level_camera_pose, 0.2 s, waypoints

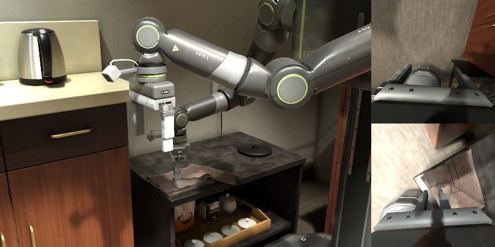R -32 555 1183, 0 100 0, -17 0 98, 26. L -70 257 730, 0 100 0, -56 0 83, 110. Camera 1083, 0 30 95, 100 0 0
R492639546500600500483500598026 L482564433500600500444500583110

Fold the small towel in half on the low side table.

R493640547500600500475500597026
